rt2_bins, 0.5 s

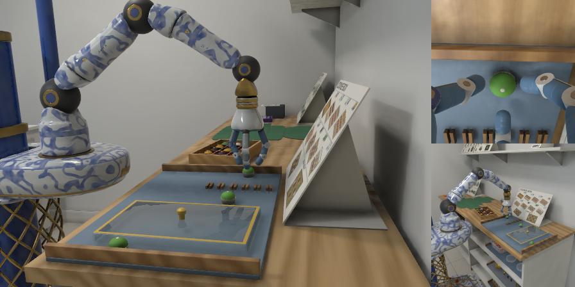R 609 10 52, 0 0 -100, 86 -50 0, 43, tips 0 -30 146, 25 15 146, -25 15 147. Base. Camera 729 -1019 307, -20 96 -19, 98 19 -4

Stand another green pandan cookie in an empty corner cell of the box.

0 128 128 114 128 128 128 177 128 128 128 128 128 128 128 128 128 128 128 128
